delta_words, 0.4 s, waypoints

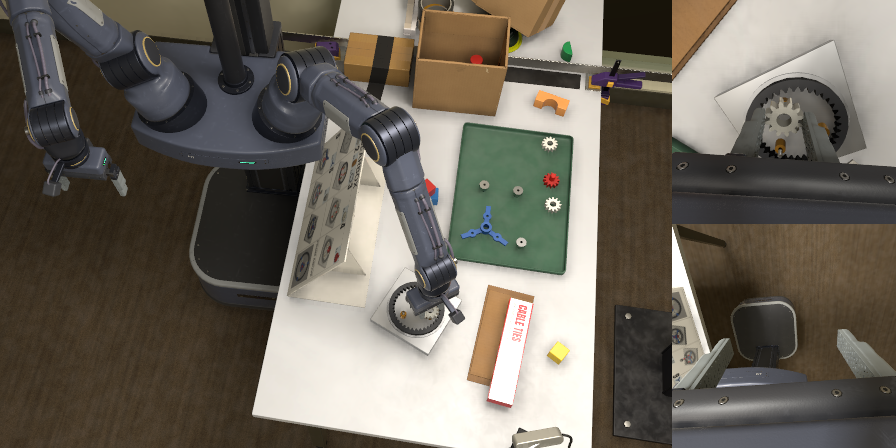R -537 1353 766, 0 100 0, -99 0 13, 110. L 153 1722 632, 2 100 -1, -89 1 -45, 39. Base. Camera 1792, -3 90 44, 100 4 0

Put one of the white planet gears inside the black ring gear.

R right 0 tipaway 0 L left 2 down 9 tipnear 2 tipright 3 close 10 B500500500
